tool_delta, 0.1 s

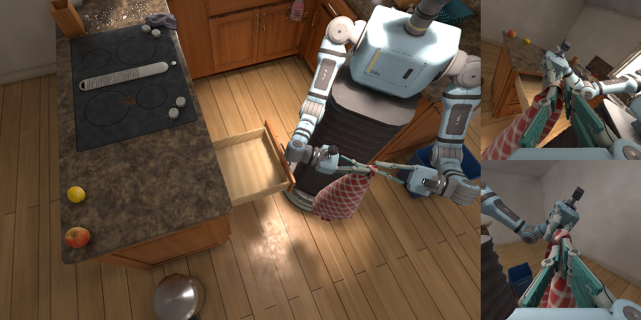R 405 797 357, 96 5 -27, -27 5 -96, 4. L 448 772 350, -89 17 42, 26 -56 78, 12. Camera 1970, 0 90 44, 100 0 0

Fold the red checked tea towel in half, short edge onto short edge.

R500500500500500500502 L500500500500500500501
